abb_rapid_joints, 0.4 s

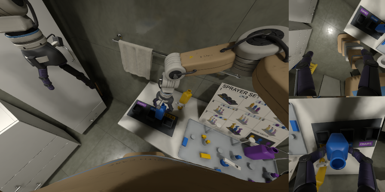R joints 97 7 -116 91 -65 6 118, 384 -115 170, 0 1 -100, 58 82 0, 45, tips 0 -30 146, 0 31 146. L joints 146 31 -124 113 -71 42 -105, 343 259 425, 0 0 -100, 0 -100 0, 126, tips 0 75 146, 0 -74 147. Torso joints 622. Base. Camera 93 0 684, 61 -2 -79, -3 -100 0
T_ROB_R: MoveAbsJ [96.8,7.4,-115.6,90.6,-64.7,6.1,118.4], vmax, fine, tool0;
T_ROB_R: g_MoveTo 44.9;
T_ROB_R: Set_thumb [0.0,-30.2,145.9];
T_ROB_R: Set_index [0.0,31.3,146.1];
T_ROB_L: MoveAbsJ [146.3,30.8,-123.8,113.1,-70.9,42.0,-104.8], vmax, fine, tool0;
T_ROB_L: g_MoveTo 126.1;
T_ROB_L: Set_thumb [0.0,74.6,146.0];
T_ROB_L: Set_index [0.0,-74.1,146.5];
Set_torso [621.8];
Set_base [0.0,0.0,0.0];

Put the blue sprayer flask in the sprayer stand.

T_ROB_R: MoveAbsJ [96.8,7.6,-115.6,90.8,-64.7,6.0,118.4], vmax, fine, tool0;
T_ROB_R: g_MoveTo 30.0;
T_ROB_R: Set_thumb [0.0,-12.3,140.9];
T_ROB_R: Set_index [0.0,4.3,138.2];
T_ROB_L: MoveAbsJ [146.2,30.6,-123.8,113.0,-70.9,42.1,-104.8], vmax, fine, tool0;
Set_base [12.4,6.5,5.7];
